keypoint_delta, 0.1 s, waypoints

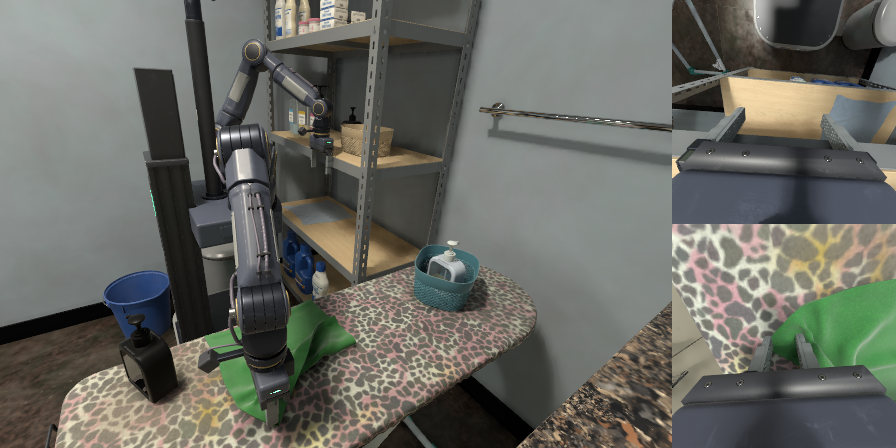R -98 540 386, 0 100 0, -44 0 90, 33. L -48 305 1238, 0 100 0, -53 0 85, 110. Camera 1197, 2 41 91, 100 -4 0

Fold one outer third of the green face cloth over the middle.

R499505499502499502502499502 L500500501
